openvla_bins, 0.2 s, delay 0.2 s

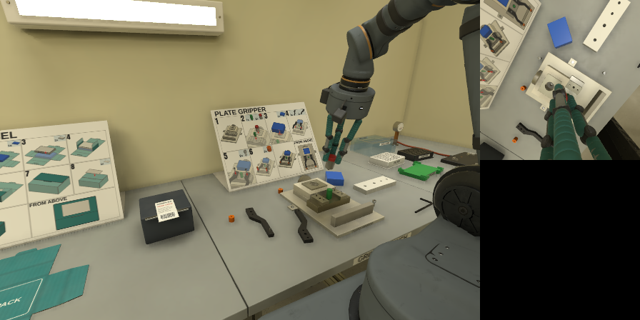R 268 -11 662, -1 81 58, 99 -8 13, 23. Base. Camera 1222, -4 -94 -34

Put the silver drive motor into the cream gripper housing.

123 143 136 106 135 125 27 128 128 128
